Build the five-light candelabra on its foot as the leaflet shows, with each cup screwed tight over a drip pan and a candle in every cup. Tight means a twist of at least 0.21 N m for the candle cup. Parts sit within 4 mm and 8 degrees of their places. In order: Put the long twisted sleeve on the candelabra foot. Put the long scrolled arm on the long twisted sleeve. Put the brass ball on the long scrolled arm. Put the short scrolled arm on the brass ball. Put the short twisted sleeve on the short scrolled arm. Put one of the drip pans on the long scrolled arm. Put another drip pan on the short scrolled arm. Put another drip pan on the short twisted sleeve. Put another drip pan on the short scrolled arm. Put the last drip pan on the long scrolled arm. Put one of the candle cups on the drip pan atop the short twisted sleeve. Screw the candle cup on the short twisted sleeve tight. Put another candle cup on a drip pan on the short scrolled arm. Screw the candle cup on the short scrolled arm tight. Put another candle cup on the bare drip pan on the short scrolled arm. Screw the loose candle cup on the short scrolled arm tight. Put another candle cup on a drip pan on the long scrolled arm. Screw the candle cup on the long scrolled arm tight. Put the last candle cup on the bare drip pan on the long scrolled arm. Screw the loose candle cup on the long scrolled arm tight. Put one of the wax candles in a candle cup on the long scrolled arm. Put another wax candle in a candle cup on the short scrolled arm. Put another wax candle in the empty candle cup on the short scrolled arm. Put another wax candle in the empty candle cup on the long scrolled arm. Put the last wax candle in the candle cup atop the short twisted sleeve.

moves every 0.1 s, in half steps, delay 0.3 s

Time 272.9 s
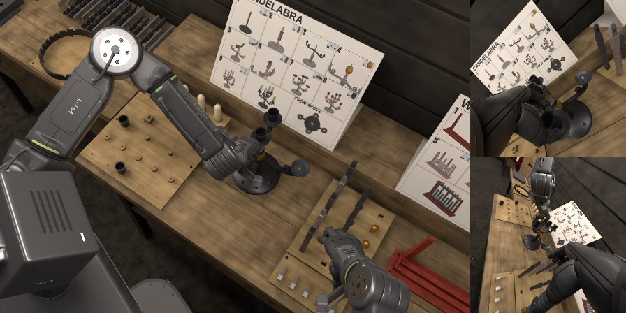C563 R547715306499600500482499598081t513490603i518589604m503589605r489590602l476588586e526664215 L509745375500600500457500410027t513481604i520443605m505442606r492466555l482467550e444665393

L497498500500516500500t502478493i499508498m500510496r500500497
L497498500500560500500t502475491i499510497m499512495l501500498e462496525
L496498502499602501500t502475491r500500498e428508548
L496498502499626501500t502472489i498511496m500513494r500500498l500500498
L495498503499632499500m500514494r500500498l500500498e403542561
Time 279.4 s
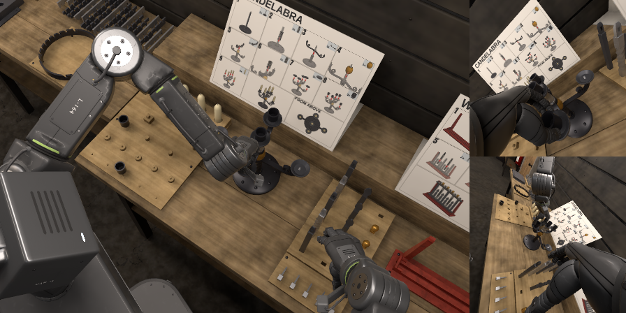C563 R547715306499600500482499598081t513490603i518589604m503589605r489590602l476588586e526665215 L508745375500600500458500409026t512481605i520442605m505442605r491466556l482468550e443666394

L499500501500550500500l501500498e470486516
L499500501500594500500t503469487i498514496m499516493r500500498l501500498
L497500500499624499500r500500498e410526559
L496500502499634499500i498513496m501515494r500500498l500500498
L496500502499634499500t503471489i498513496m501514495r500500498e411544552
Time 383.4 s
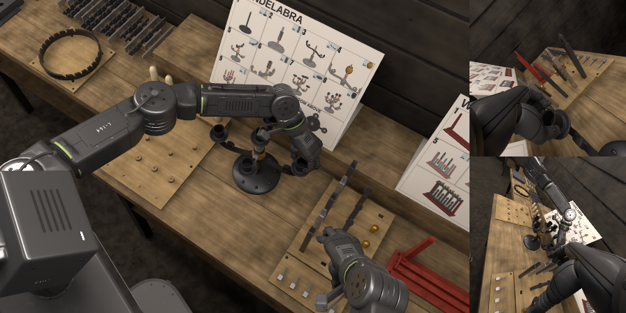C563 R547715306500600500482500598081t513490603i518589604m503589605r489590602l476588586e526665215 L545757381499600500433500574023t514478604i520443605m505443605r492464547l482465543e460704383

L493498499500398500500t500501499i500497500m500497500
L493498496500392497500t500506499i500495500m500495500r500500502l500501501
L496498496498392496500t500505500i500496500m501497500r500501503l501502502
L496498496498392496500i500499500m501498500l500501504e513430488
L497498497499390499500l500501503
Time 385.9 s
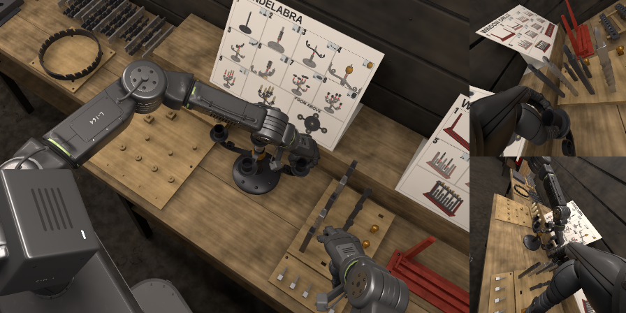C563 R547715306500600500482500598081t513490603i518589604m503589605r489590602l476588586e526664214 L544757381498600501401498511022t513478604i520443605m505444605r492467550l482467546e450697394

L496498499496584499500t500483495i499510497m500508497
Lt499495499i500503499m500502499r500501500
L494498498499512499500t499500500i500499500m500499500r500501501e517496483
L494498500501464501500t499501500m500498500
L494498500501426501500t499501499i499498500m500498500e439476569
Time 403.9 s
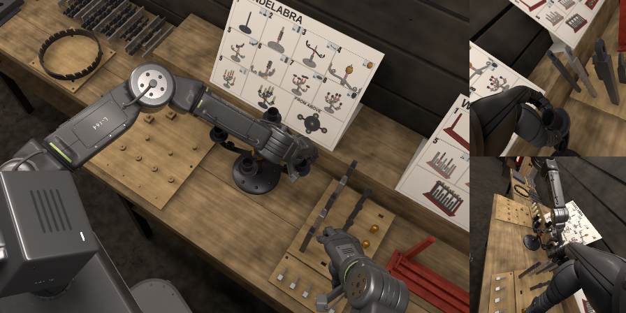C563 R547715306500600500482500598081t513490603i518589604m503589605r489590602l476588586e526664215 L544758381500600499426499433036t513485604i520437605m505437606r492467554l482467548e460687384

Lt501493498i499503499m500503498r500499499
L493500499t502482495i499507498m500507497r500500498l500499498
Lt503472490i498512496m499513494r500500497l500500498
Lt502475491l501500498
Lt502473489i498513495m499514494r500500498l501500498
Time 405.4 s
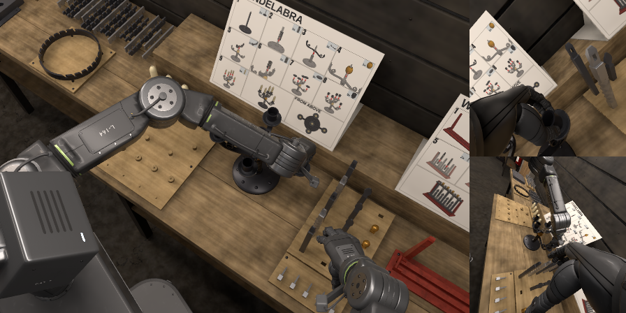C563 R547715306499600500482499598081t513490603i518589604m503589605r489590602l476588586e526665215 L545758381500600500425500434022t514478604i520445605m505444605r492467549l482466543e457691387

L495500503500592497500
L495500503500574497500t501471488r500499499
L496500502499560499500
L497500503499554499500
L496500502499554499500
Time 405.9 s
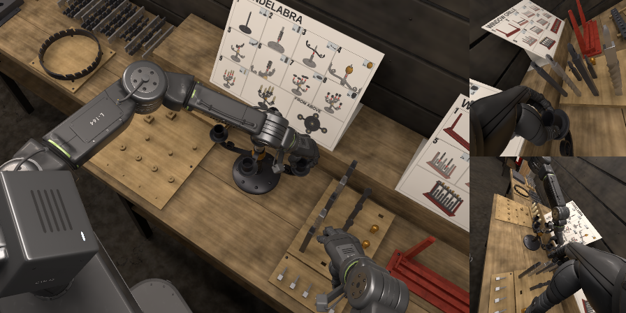C563 R547715306499600500482499598081t513490603i518589604m503589605r489590602l476588586e526665215 L545758381499600500400499497021t513478604i520444605m505444605r491466548l482465543e450694394

L496500502499554499500
L496500502499554499500
L496500502499554499500
L497500500499554499500
L496498502500554500500
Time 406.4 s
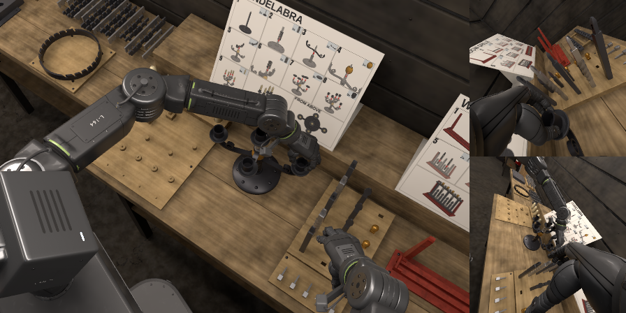C563 R547715306500600500482499598081t513490603i518589604m503589605r489590602l476588586e526665215 L545758381500600500408500538021t513478604i520444605m505444605r491465547l482465543e451702393

L497500500500552500500e555500444
L497500500500550500500
L497498500500536500500
Lt499471488r500499499
hold
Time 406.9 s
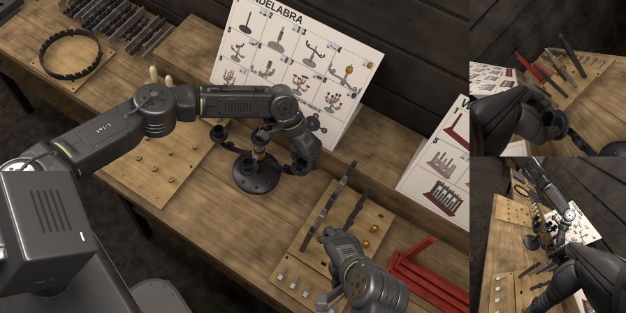C563 R547715306500600500482500598081t513490603i518589604m503589605r489590602l476588586e526665215 L545758381500600500430500571021t513478604i520444605m505444605r491465547l482465543e460704383

hold
hold
hold
hold
hold
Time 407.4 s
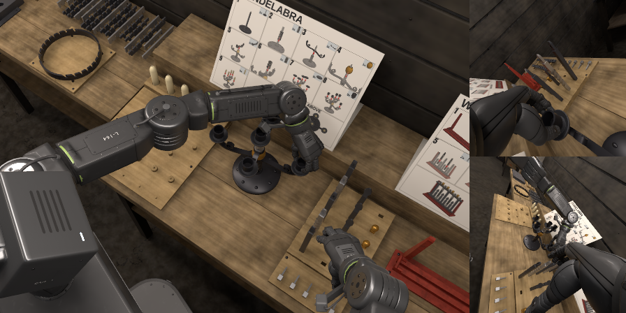C563 R547715306500600500482500598081t513490603i518589604m503589605r489590602l476588586e526665215 L545758381500600499439500579021t514478604i520445605m505444605r492464547l482465543e463704379

hold
L496498499500494500500t498480493i498510497m500510496
L494498500500488500500t499495499i500502499m500502499
L494498500500486500500t500501500i500499500m500499500
L494498500499480499500i500499500m500499500
L497500500500450500500t501501500i500498500m500499500
L496500502500416500500t500502500i500498500m500498500
L494498498500394500500t500506500i500494500m500494500r500500501l500500501e444450560
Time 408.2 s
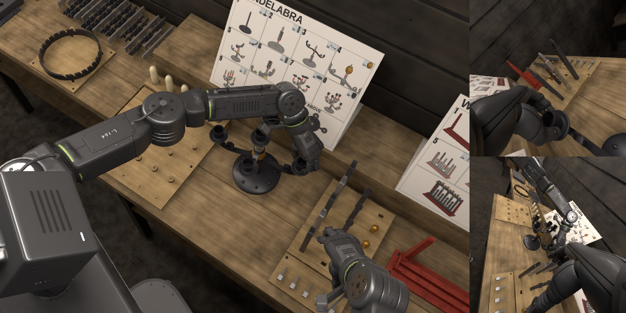C563 R547715306499600500482499598081t513490603i518589604m503589605r489590602l476588586e526665215 L545758381499600500434500575025t513480604i521443605m504442605r492464547l482465543e460704383

L493496496500388497500t499505500i499494500r500502505l500501504
L494496495498390496500t499503500i499496500m501497500r500501504
L496498496497390497500i500499500r500502503l500501502e509444492
L497498497497388497500t500499500r500500504l501502503
L499498499500382497500r500500504
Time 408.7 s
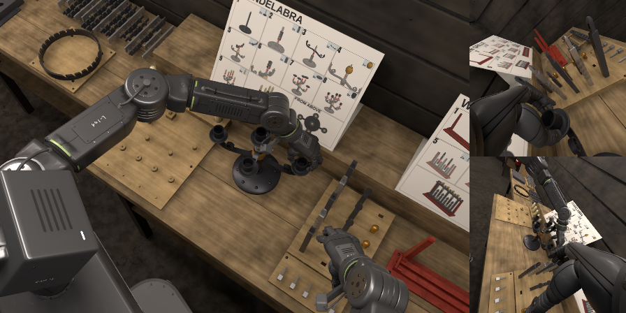C563 R546715306500600500482500598081t513490603i518589604m503589605r489590602l476588586e526665215 L544758382499600501401499510037t513486604i520436605m505436605r492466551l482466546e451693394

L500496500501378499500
L500496500503376500500m500501500r500500502l500499502e563506433
L500496500503376500500t500497500i499501500m500502500r500500501
L497496500503378500500t500491499i499504500m500505499r500500499l500499500e572522406
L494498498501402501500t500497500i500501500m500502500r500501500l500499500
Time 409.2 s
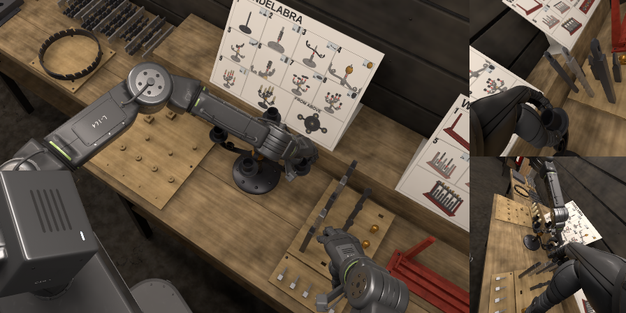C563 R547715306500600500482500598081t513490603i518589604m503589605r489590602l476588586e526664215 L544758381500600499422499437036t513485604i520436605m505436605r492466555l483468549e458689386

L493498496501442501500t500502500i500501500m500499500r500500501l500500501
Lr500500501l500500501
hold
hold
hold
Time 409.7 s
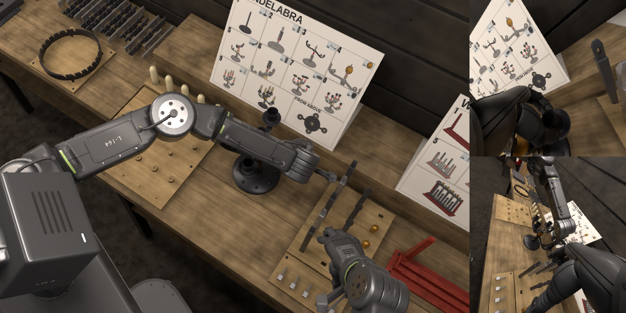C563 R547715306499600500482499598081t513490603i518589604m503589605r489590602l476588586e526665215 L545758381500600500482500402032t513483604i520438605m505438605r492466556l482467551e468692373

hold
hold
L499500499
hold
hold
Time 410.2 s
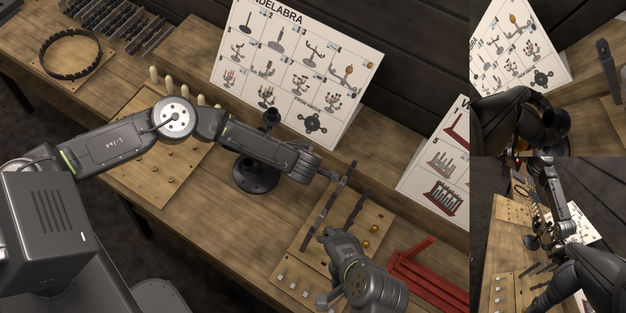C563 R547715306499600500482499598081t513490603i518589604m503589605r489590602l476588586e526665215 L544758381500600500483500402033t513484604i520438605m505438605r492466556l482467551e468692373

hold
L496498502
Re503500505 L496496504e500510500
hold
L496498504
hold
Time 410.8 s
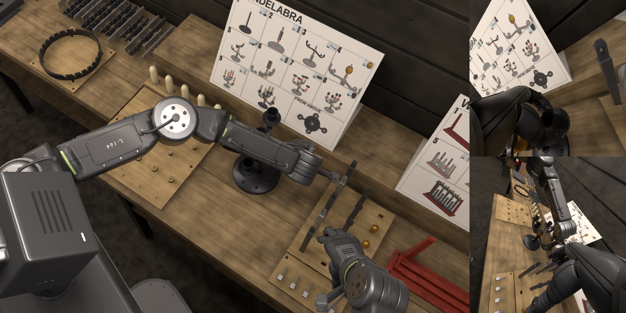C563 R547715306500600500482499598081t513490603i518589604m503589605r489590602l476588586e526665215 L545758381500600500483500402033t513484604i520438605m505438605r492466556l482467551e468692372

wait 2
L499498499t500495500i500505500m500505500
L500498497
Li500505500m500505500
L499498499500502500500t500502500i500505500m500505500
Lt501494499i500503499m500503499r500500499l500500499
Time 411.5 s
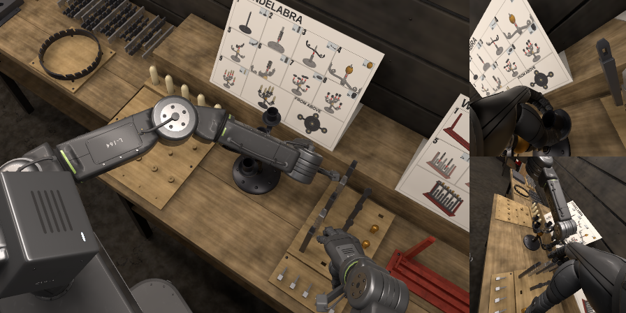C563 R547715306500600500482499598081t513490603i518589604m503589605r489590602l476588586e526665215 L545758381500600500483500402027t513481604i520442605m505441605r492466556l482467551e468693372

L497498500500504500500t502481495i499508498m499508497r500500498l500500498
L496498499500508500500t503470489i498512496m499513494r500500497
L496498499500512500500t503469488i498514495m499514493l501500498
L496498499499514499500t503469488i498516495m500516493r500500498l501500498
Re503500505 L497498500499516499500t503470488r500500498e495486509
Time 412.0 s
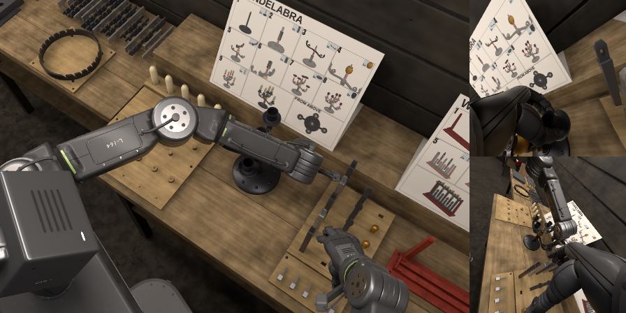C563 R547715306499600500482499598081t513490603i518589604m503589605r489590602l476588586e526665215 L545758381500600500480500402022t513478604i520444605m505443605r492466554l482467549e468693373

L497498500499518499500r500500498l500500498
L497498500500518500500t502470487r500500498l500500498
L497498500500516500500
L497498500500516500500i498516494r500500498l500500498
L497498500500514500500
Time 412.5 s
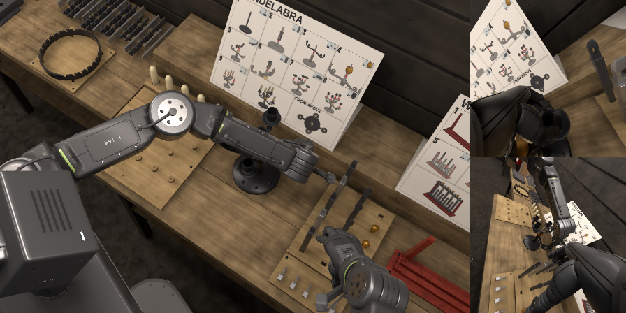C563 R546715306500600500482500598081t513490603i518589604m503589605r489590602l476588586e526665215 L545758381500600500470500405022t514478604i520444605m505444605r492466551l482467546e466691376

L497498500500512500500
L497498500500510500500t500470487r500499499l500499499
hold
hold
L497498500500504500500
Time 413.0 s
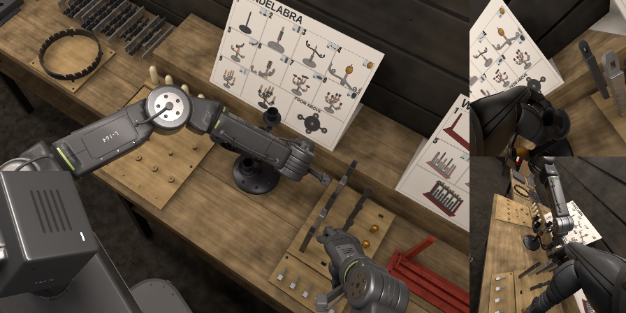C563 R547715306499600500482499598081t513490603i518589604m503589605r489590602l476588586e526665215 L545758381500600500460500408021t515478604i520445605m505444605r492467549l482467544e465690378

Lr499499499l500499499
L497498500500504500500
hold
L497498500500504500500
hold
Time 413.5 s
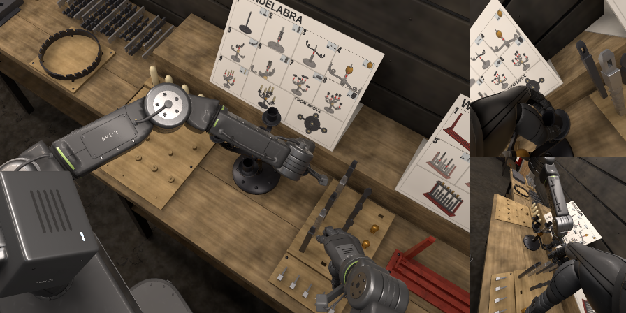C563 R547715306500600500482499598081t513490603i518589604m503589605r489590602l476588586e526665215 L545758381500600500457500410021t514478604i520445605m505444605r492465548l482465543e464690378

L497498500500504500500
Lt499470487r500499499
L497498500500504497500
L497498500500506497500
L497498500500508500500
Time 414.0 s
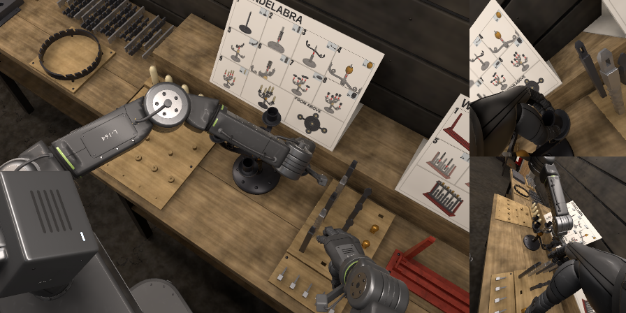C563 R547715306500600500482499598081t513490603i518589604m503589605r489590602l476588586e526665215 L545758381499600500456500410021t514478604i521445605m505444605r491465547l482465543e464690379

L497498500500510500500
L497498500500510500500
L497498500500510500500t498470487m500515494
L497498500500508500500
L497498500500510500500
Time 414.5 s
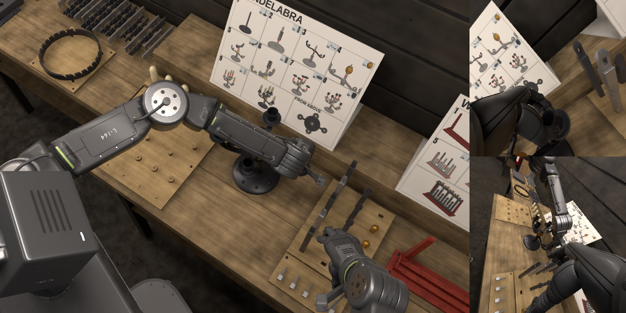C563 R547715306500600500482499598081t513490603i518589604m503589605r489590602l476588586e526665215 L545758381500600500451500413021t514478604i520445605m505444605r491464547l482465543e463689380

L496498499500510500500
hold
L497498500499506499500
hold
L497498500500504500500
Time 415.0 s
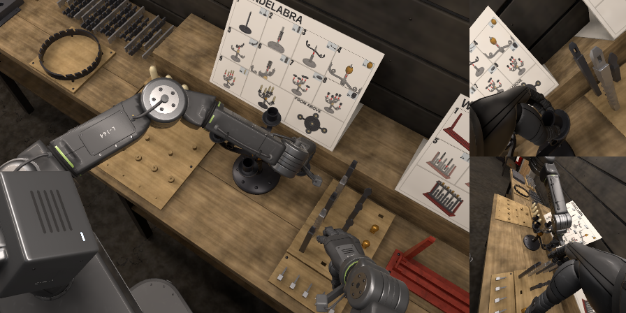C563 R547715306499600500482499598081t513490603i518589604m503589605r489590602l476588586e526665215 L545758381500600500446500416021t514478604i521445605m505444605r491464547l482465543e462689381

L497498500500504500500
hold
L497498500500504500500t497470487
hold
L497498500500504500500
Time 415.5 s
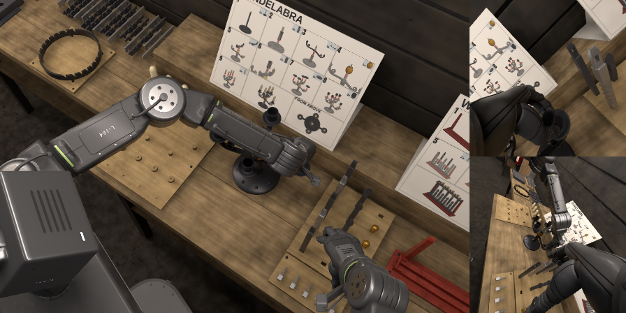C563 R547715306500600500482499598081t513490603i518589604m503589605r489590602l476588586e526665215 L545758381500600500444500417021t514478604i521445605m505444605r491464547l482465543e462689382

hold
L497498500500504500500
L497498500500504500500
L497498500500506500500
hold
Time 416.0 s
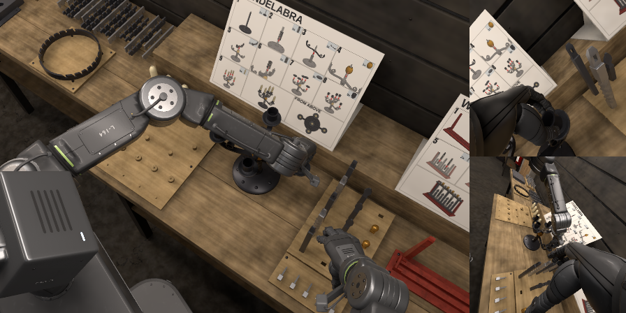C563 R547715306499600500482499598081t513490603i518589604m503589605r489590602l476588586e526665215 L545758381500600500442499418021t513478604i520445605m505444605r491464547l482465543e462689382

hold
L497498500500504497500
hold
L497498500500504500500
L497498500500504500500
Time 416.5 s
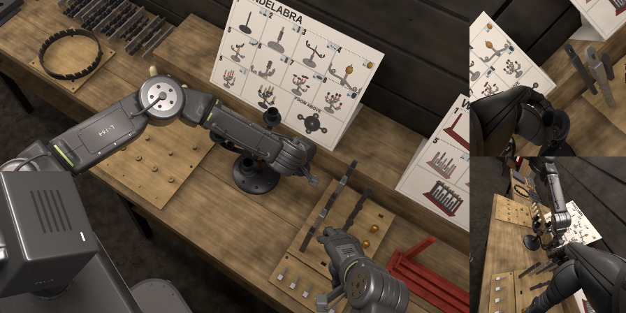C563 R547715306500600500482499598081t513490603i518589604m503589605r489590602l476588586e526665215 L545758381499600500441499420021t513478604i520445605m505444605r491464547l482465543e461689383

L497498500500504500500
L497498500500504500500
L497498500500504500500
L497498500500504500500
L497498500500506500500
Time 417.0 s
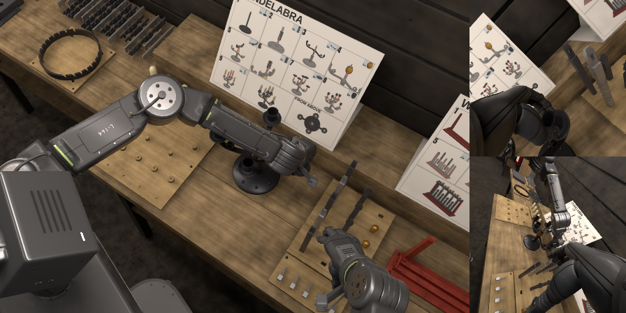C563 R547715306500600500482499598081t513490603i518589604m503589605r489590602l476588586e526665215 L545758381500600500439500421021t513478604i520445605m505444605r491464547l482465543e461689383

L497498500500508500500
L497498500499508499500
L497498500499508499500
L497498500499510499500
L497498500500510500500
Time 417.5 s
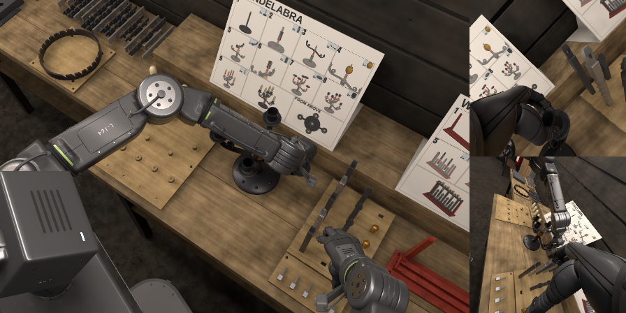C563 R547715306500600500482499598081t513490603i518589604m503589605r489590602l476588586e526665215 L545758381500600500436500423021t513478604i520445605m505444605r491464547l482465543e460689384

L497498500500510500500
L497498500500500500500
hold
Lt496470487
hold
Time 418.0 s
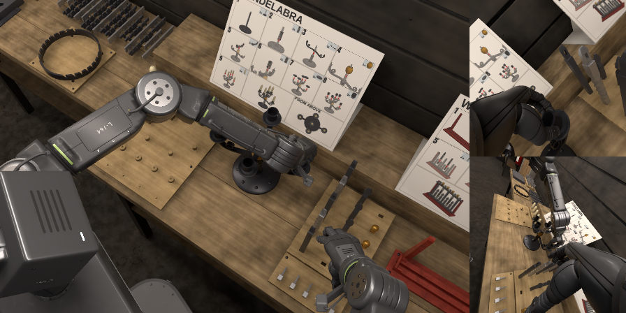C563 R547715306500600500482499598081t513490603i518589604m503589605r489590602l476588586e526665215 L545758381500600500432500427021t513478604i520445605m505444605r491464547l482465543e460689385

hold
L497498500500500500500
L497498500500494500500
L497498500500486500500
L497498500500480500500
L496498502500480500500t498477491i498512496m500512495
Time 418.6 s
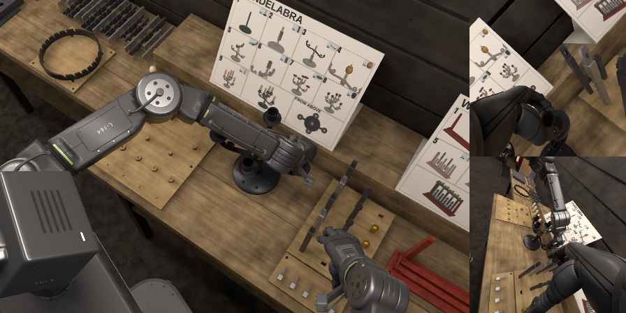C563 R547715306500600500482499598081t513490603i518589604m503589605r489590602l476588586e526665215 L545758381500600500434500425021t512478604i521445605m505444605r491464547l482465543e460689384

L496498502500484500500t500492498i499504499m500504499
Lt502500500i500499500m500499500
L494498500500494500500t502501500i500498500
Lt501501500i500498500m500499500
Lt500502500i500498500m500498500
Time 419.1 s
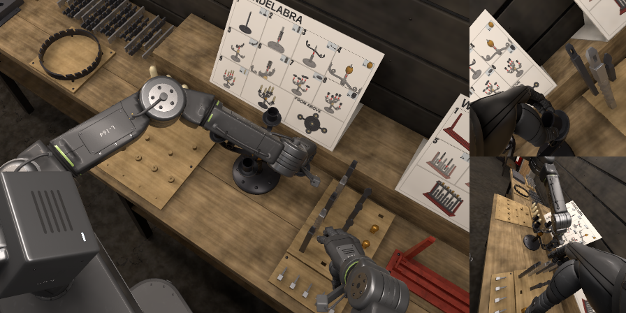C563 R547715306499600500482499598081t513490603i518589604m503589605r489590602l476588586e526665215 L545758381500600500445499417023t511480604i521445605m505443605r491464547l482465543e462690382

Lt500505500i500495500m500495500r500501501l500500501
Lt500506500i499492500m500493500
Lt501504500i499495500m500496500r500500504l501502504
Lr500501504l501502505
Lt501496500i500503500m500504499r500501507l501502506
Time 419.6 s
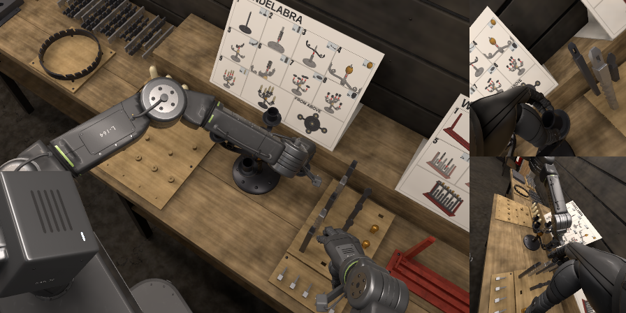C563 R547715306500600500482499598081t513490603i518589604m503589605r489590602l476588586e526665215 L545758381500600500446499416033t512484604i521439605m505438606r491465547l481465543e462690382

L497498503t500494500i500505500m500506499
L497500503m500505500l500500502
L497500503t500496500i500505500m500504500
Lt500499500i500504500m500504500
L496498499t500501500i500505500m500505500
